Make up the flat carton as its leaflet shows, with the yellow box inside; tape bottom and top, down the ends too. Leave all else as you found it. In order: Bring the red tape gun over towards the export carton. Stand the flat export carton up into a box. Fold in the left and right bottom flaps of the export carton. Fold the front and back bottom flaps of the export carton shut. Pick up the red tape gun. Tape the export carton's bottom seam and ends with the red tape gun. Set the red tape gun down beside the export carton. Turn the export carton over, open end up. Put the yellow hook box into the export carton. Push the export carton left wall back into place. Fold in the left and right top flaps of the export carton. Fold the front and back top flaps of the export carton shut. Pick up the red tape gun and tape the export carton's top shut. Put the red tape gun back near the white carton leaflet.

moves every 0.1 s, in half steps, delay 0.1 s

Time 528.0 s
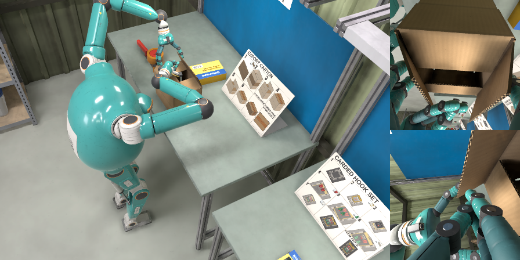C552 R496822621533519592493598482000t500522643i512523657m488522657e530800515 L489834634524586456588500547123t500574644i512431645m488438647e403764657

R503502503t500516489m500489498 L485508492t500501501i500497501m500497501
R505504503t500518487m500488498 L485512492t500501502i500497501m500497501
R507504504t500515489 L487512495t500499502i500498501m500493500
R511506505t500516488m500484497 L487512493t500496503m500493500
R511510507t500515489m500482497 L487512493t500494503i500501501m500496500
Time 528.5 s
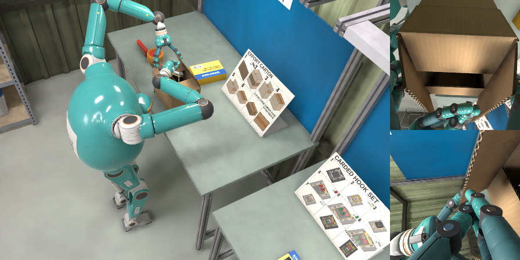C552 R498823622533519592493598482000t500522643i512523657m488523657e530801515 L485835633524586456588500548126t500580643i512425646m488429647e399765659

R513512507t500517487m500481496 L489512493t500493503i500502501
R515514508t500516489m500479496 L491512496t500491503m500504501
R518518511t500518487m500478496 L491514496t500486505i500506502m500507502
R524522512t500516489i500486498m500477495 L489516495t500483507i500508503m500510503
R525524514t500517488i500484498m500475494 L487518493t500484506m500507502
